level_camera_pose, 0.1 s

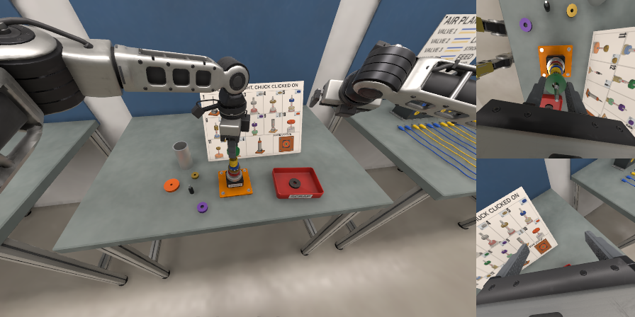R 278 224 427, 23 65 73, 95 0 -30, 110. L -14 328 358, 0 100 1, 12 -1 99, 39. Base. Head 0 46. Camera 509, 0 72 70, 100 0 0
R569556357523565573595500470110 L496582340500600501512499599039 B500500500 E500500

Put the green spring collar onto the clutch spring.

L497582340500600500512500599026 E499500
